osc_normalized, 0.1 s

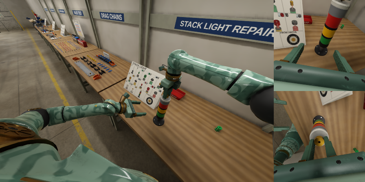R 508 20 292, 0 -2 -100, 89 -45 1, 27. L 439 148 184, 62 -66 -43, -73 -69 0, 84. Base. Camera 99 32 670, 67 29 -68, 40 -92 0

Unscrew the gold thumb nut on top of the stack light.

[0.002, -0.001, 0.000, 0.001, 0.000, 0.337, 0.98, 0.000, 0.000, 0.000, 0.000, 0.000, 0.000, -0.53, 0.000, 0.000, 0.000]
